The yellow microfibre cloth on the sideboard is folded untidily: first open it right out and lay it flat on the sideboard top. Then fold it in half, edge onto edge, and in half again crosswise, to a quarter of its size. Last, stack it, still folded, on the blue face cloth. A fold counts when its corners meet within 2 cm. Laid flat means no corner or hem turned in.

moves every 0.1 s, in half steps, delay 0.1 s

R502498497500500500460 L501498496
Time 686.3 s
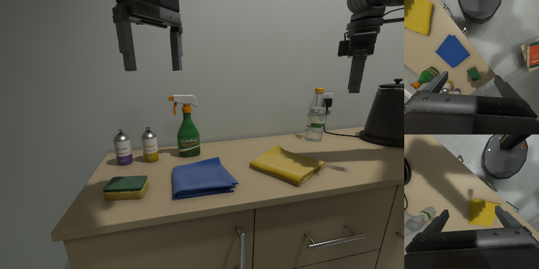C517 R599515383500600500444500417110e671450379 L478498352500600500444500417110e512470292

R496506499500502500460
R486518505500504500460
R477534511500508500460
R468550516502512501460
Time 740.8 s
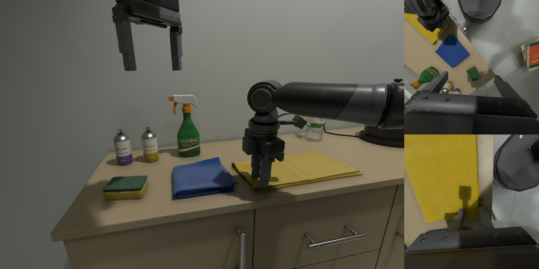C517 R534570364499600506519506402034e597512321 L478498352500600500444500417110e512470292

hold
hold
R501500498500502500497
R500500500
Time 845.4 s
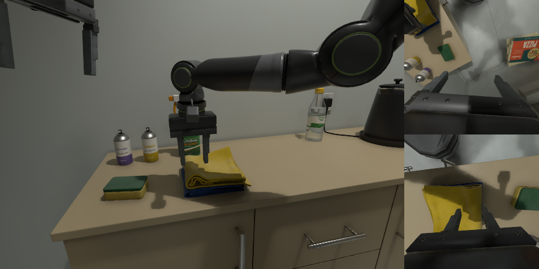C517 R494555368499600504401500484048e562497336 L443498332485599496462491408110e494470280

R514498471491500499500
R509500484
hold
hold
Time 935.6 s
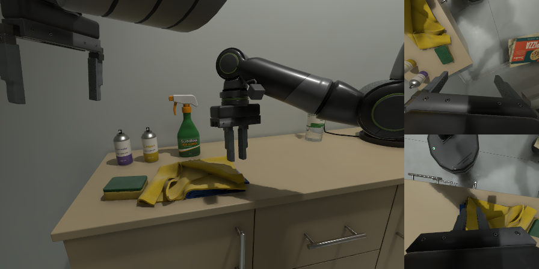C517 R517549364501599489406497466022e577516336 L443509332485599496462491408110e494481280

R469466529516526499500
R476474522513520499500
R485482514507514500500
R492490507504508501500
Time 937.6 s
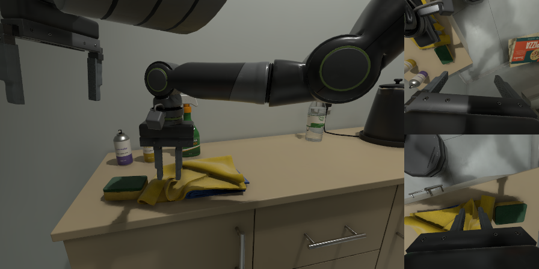C517 R478559353493600499400493499030e552501331 L443509332485599496462491408110e494481280

hold
hold
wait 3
R504500501
hold
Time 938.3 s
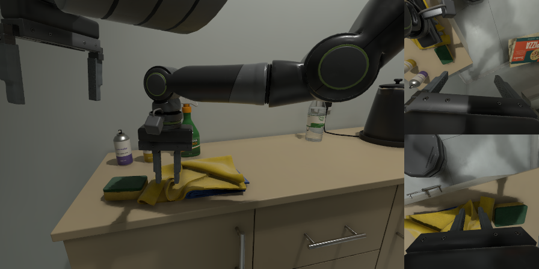C517 R478559353493600499400493499030e552501331 L443509332485599496462491408110e494481280

hold
hold
R501510498
R500522497500500497500
R500528497501500496500
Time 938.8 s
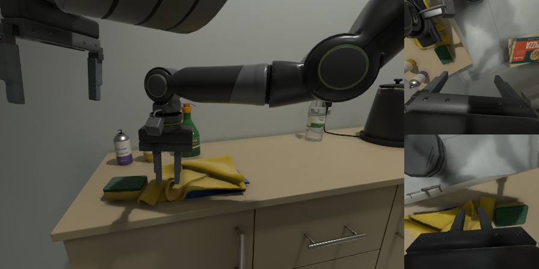C517 R478561353493600499400493499030e551500332 L443509332485599496462491408110e494481280

R498528499
R500526497501500498500
R500522497500500497500
hold
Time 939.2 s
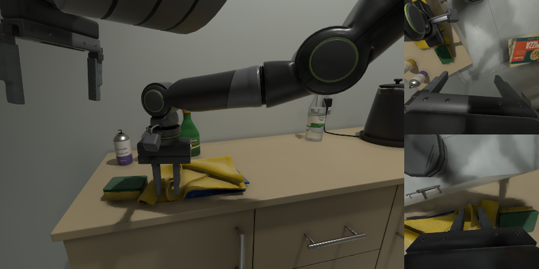C517 R477568353496600500400496499030e548497333 L443509332485599496462491408110e494481280

R503500500
hold
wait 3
R505498496
R505496496
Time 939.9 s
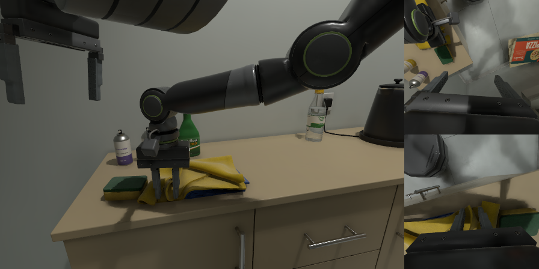C517 R477569353497600499400497499030e548496334 L443509332485599496462491408110e494481280

hold
hold
hold
R504498498502500501497
hold
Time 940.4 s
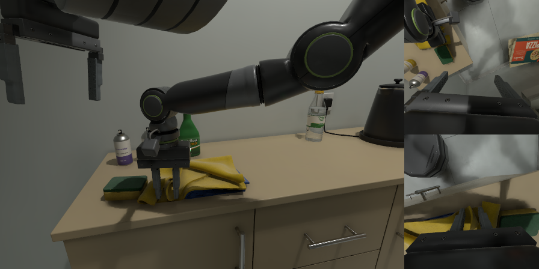C517 R477569353497600499400497499030e548497333 L443509332485599496462491408110e494481280

R504496498500500500500
R503496500500500500497
hold
R503498500500500500497
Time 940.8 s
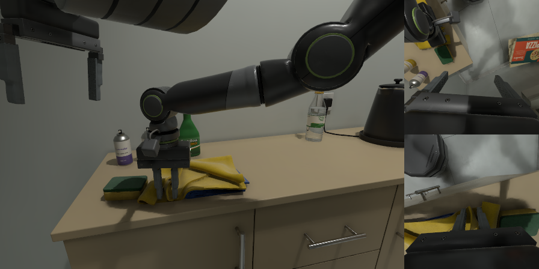C517 R477569353496600500400496499024e548497333 L443509332485599496462491408110e494481280

hold
R504496498500500500497
hold
R504498498500500500497
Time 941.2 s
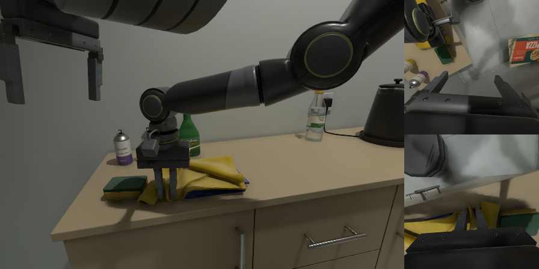C517 R477569353497600500400497499018e548497333 L443509332485599496462491408110e494481280

R504498498
R504496498500500500497
hold
R504498498500500500497
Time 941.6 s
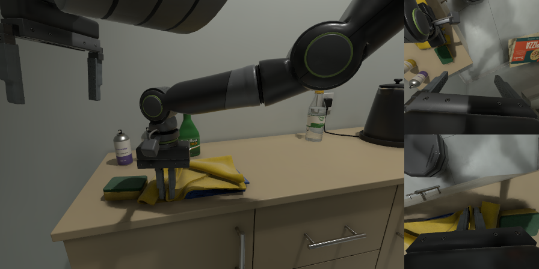C517 R477569353497600500400497499012e548497333 L443509332485599496462491408110e494481280

hold
R503496500500500500497
hold
hold
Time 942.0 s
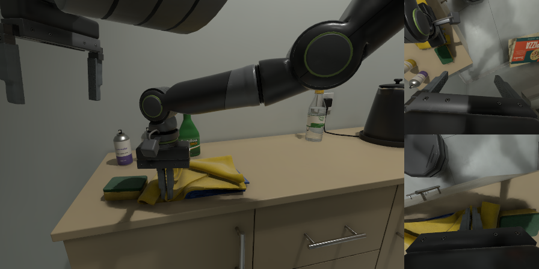C517 R476569353497600500400497499003e547496334 L443509332485599496462491408110e494481280

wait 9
R504498498
hold
hold
hold
R500486490499500504500
R496476482499502509500
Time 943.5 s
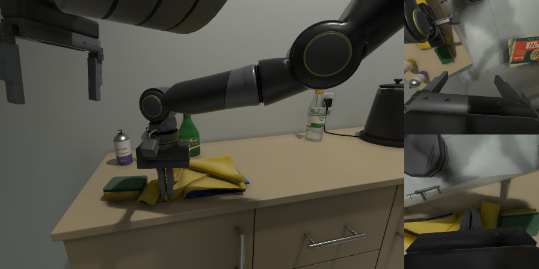C517 R476568352496600499400496499003e548497333 L443509332485599496462491408110e494481280

R491474479499504509500
R486476478499506509500
R479480482498506513500
R472486487495506516500
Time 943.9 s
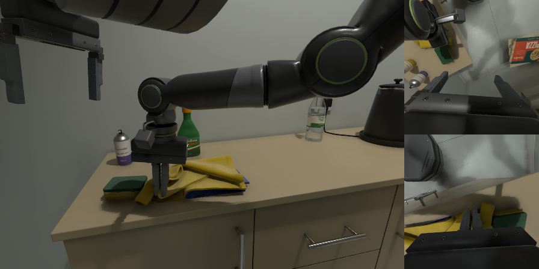C517 R473563348488599498401488503003e550500329 L443509331485599496462491408110e494481280

R467488491495506516500
R466488492497506518500
R472492494497506515500
R479494495496506512500
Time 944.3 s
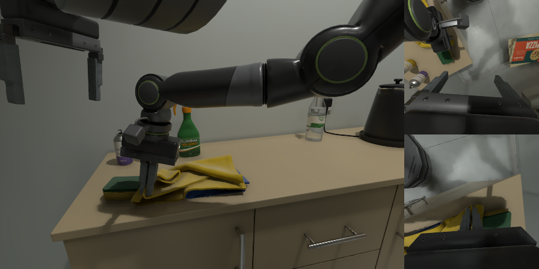C517 R465562346476597496403476508003e549499329 L443509332485599496462491408110e494481280

R490494497
R500496497500500503500
hold
hold
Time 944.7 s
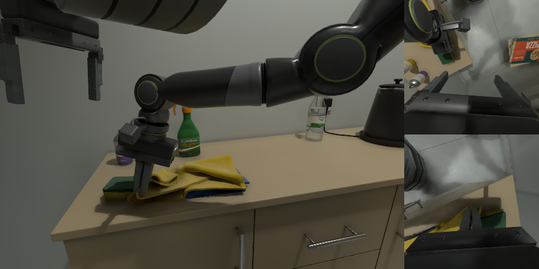C517 R463561346473596496404474510003e549499329 L443509332485599496462491408110e494481280

R493494500501498506500
R480492500499498512500
R473492503499496514500
R469490505500494517500
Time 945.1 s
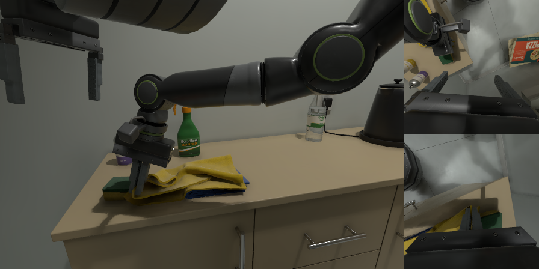C517 R459560346466594495406467508003e548498330 L443509332485599496462491408110e494481280

R469490502498494516500
R470488503498496516500
R474488501499496514500
R483492500502496511500
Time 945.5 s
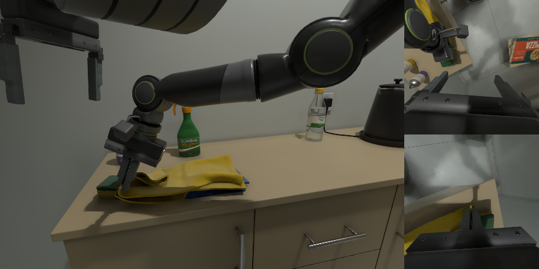C517 R452559347456590492410457505003e546495333 L443509332485599496462491408110e494481280

R493494500500498507500
R500496500
hold
hold
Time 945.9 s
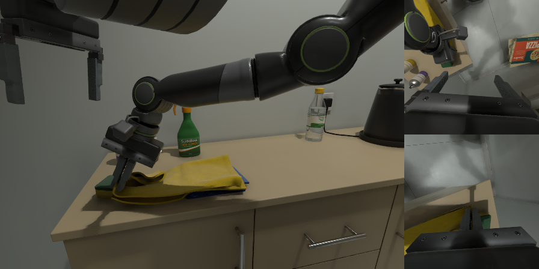C517 R450558348454588492411454504003e546495333 L443509332485599496462491408110e494481280

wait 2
R507504498
R508510496
R508514496
R508512496
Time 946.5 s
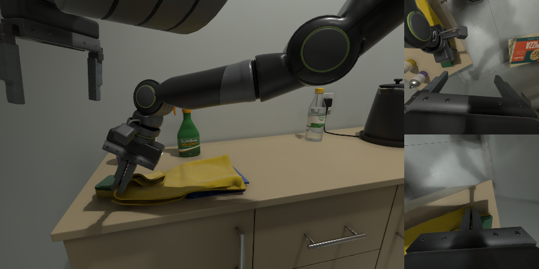C517 R451561347454588492411454504003e546495333 L443509332485599496462491408110e494481280

R507504498
hold
hold
R504496498500500500521
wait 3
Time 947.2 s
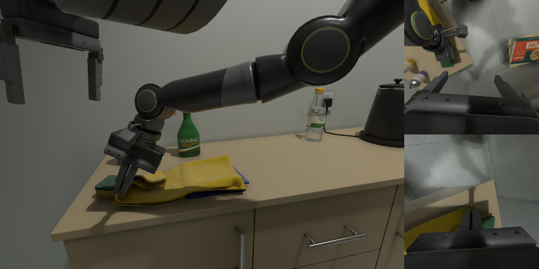C517 R451562347454588492411454504003e546495333 L443509332485599496462491408110e494481280

hold
hold
hold
hold
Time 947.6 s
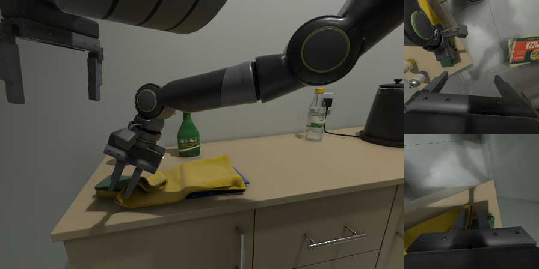C517 R451562347454588492411454504024e546495333 L443509332485599496462491408110e494481280

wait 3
R507486500502500497500
R510470500502500494500
R516458502501500491500
R525454506503498485500
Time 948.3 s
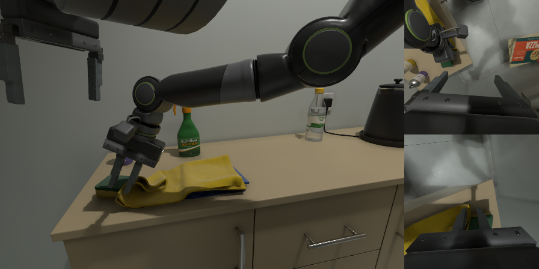C517 R453556348458590493409458504024e547496332 L443509332485599496462491408110e494481280

R541452512504496481500
R556452521505494476500
R564456527507492473500
R564458527507492473500
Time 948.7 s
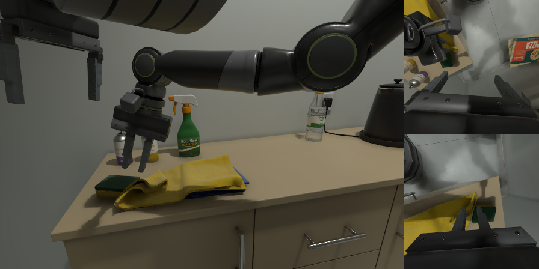C517 R463546352474596496404473498024e548497333 L443509332485599496462491408110e494481280

R555466523505492479500
R541476518505494484500
R526486509503498490500
R510492503
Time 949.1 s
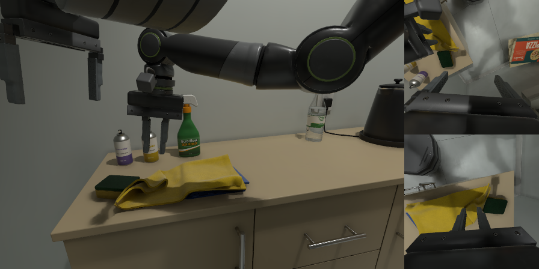C517 R472541356486599498401485494024e549498334 L443509332485599496462491408110e494481280

hold
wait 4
R501500498
hold
hold
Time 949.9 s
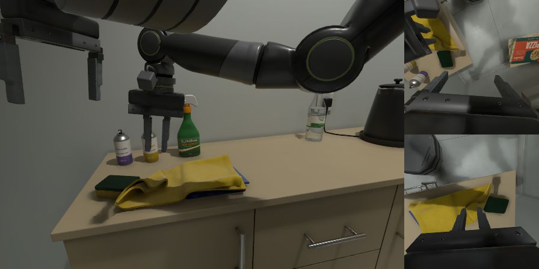C517 R472541356486599498401486494024e549498334 L443509332485599496462491408110e494481280

R519500501500498497510
R539504501501496496500
R560510502502496494500
R576514501503494490500
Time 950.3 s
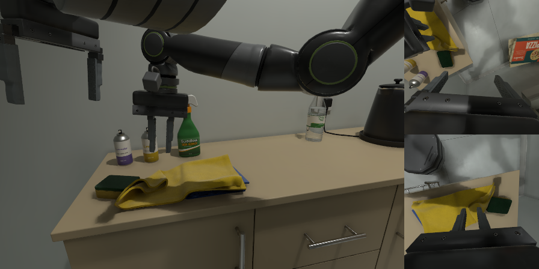C517 R477542357488599498401488492034e554502333 L443509332485599496462491408110e494481280

R586518501502492487500
R586520501501492488500
R582524503503494490500
R576526504503494490500
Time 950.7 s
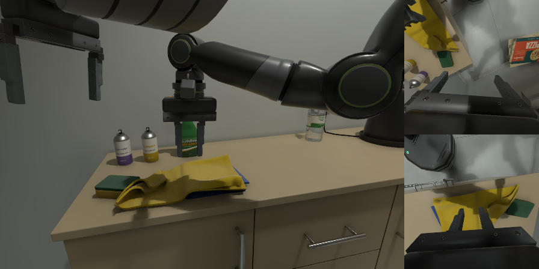C517 R496546357496600499401496487034e564511328 L443509332485599496462491408110e494481280

R568526502
R560526502
R558528502
R553530502
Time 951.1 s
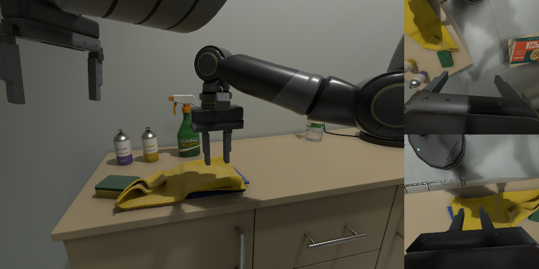C517 R510552358500600500401500485034e574516325 L443509332485599496462491408110e494481280

R543526502
R532518501
R517508500
hold
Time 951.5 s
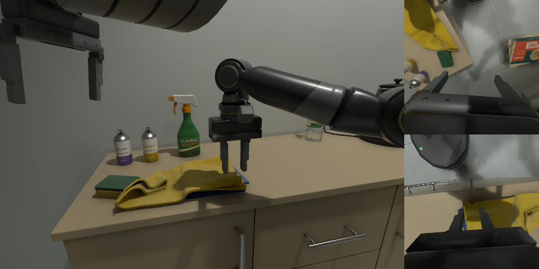C517 R518558359500600500401500485034e581519323 L443509332485599496462491408110e494481280

hold
R501500498500494500500
R501500498500484500500
R501500498500476500500
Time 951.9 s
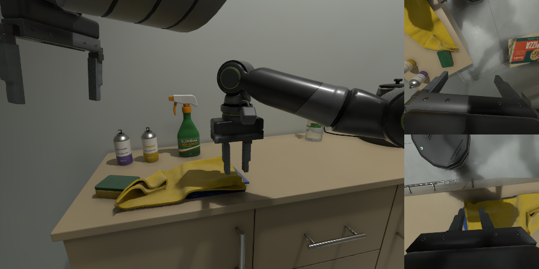C517 R518558359500600500402500481034e581519323 L443509332485599496462491408110e494481280

R501500498500470500500
R503500500500466500500
R502500501500464500500
R500500500500464500500
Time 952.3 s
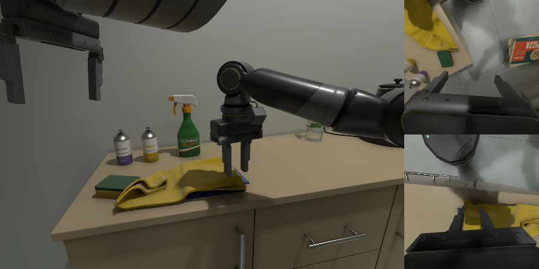C517 R518558359500600500409500458034e581519324 L443509332485599496462491408110e494481280

R501500498500464500500
R501500498500466500500
R501500498502466501500
R500500500502464501500
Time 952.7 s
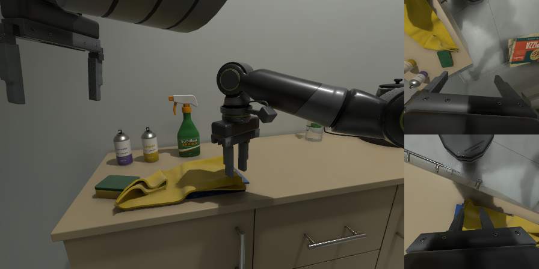C517 R518559360500600500424500435034e581519323 L443509332485599496462491408110e494481280

R503500500500464500500
R503500500500464500500
R502502501500464500500
R500502500500464500500
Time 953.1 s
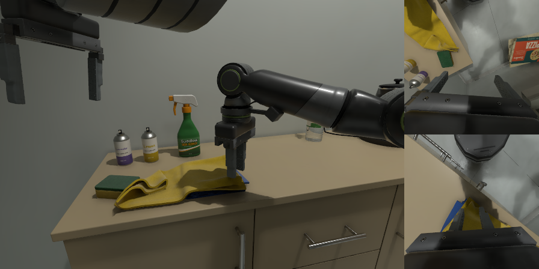C517 R518559360500600500445500416034e581519324 L443509332485599496462491408110e494481280

R501500498500466500500
R501500498500466500500
R501500498500464500500
R503500500500464500500
